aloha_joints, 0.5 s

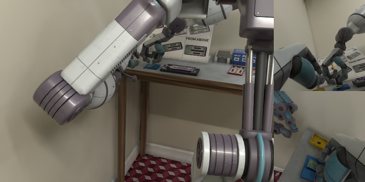R joints 114 -1 -115 83 -105 30 -153, 640 345 839, 0 0 -100, 35 94 0, 2, tips 24 42 133, 27 74 135, 9 54 93. L joints -15 36 15 118 24 24 27, 519 407 887, 88 -31 -36, -41 -10 -91, 0, tips 22 -45 154, 25 -71 155, 9 -55 93. Torso joints 462. Base. Camera -818 214 1254, 92 13 -37, 15 -99 3
[-0.258, 0.636, 0.265, 2.062, 0.425, 0.422, 0.471, 0.00, 0.022, -0.045, 0.154, 0.025, -0.071, 0.155, 0.009, -0.055, 0.093, 1.998, -0.025, -2.006, 1.452, -1.827, 0.524, -2.676, 0.01, 0.024, 0.042, 0.133, 0.027, 0.074, 0.135, 0.009, 0.054, 0.093, 0.462, 0.000, 0.000, 0.000]

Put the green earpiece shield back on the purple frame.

[-0.258, 0.636, 0.265, 2.062, 0.425, 0.423, 0.472, 0.00, 0.022, -0.045, 0.154, 0.024, -0.071, 0.156, 0.009, -0.055, 0.093, 1.990, -0.026, -2.008, 1.444, -1.815, 0.516, -2.703, 0.01, 0.024, 0.043, 0.132, 0.027, 0.073, 0.135, 0.009, 0.054, 0.092, 0.462, 0.000, 0.000, 0.000]
